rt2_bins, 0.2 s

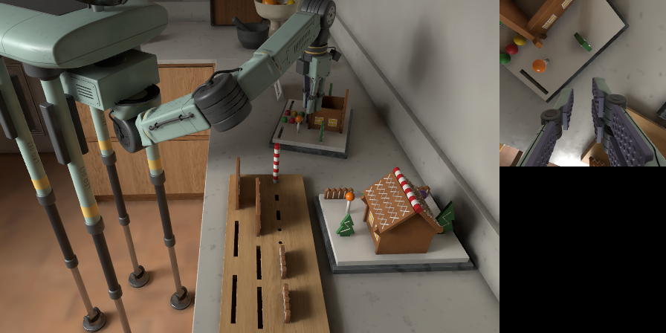R 589 302 167, 1 1 -100, 89 -46 1, 21. Base. Camera 977 -648 682, -43 69 -59, 85 53 0

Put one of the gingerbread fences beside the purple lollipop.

0 141 94 121 128 128 86 211 128 128 128
